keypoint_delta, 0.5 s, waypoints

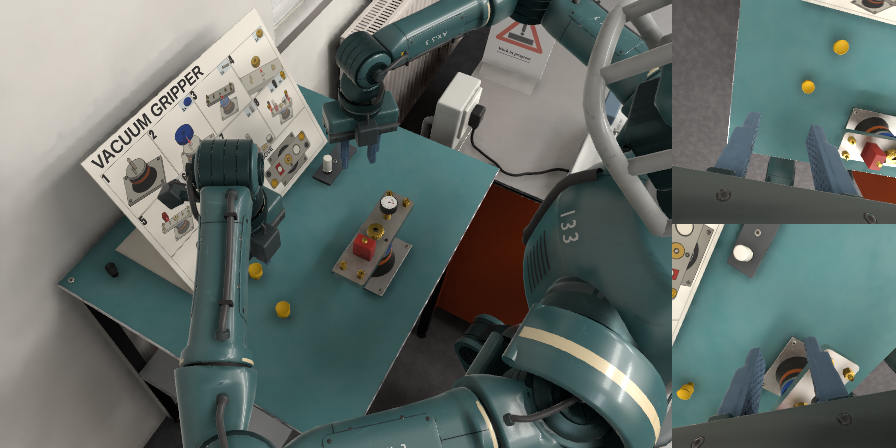R 45 748 650, 0 100 0, 96 0 26, 38. L -106 671 385, 0 100 0, 52 0 85, 44. Base. Camera 892, 1 82 57, 100 -1 0

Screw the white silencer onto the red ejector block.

R468506553516500471481501527 L500500500
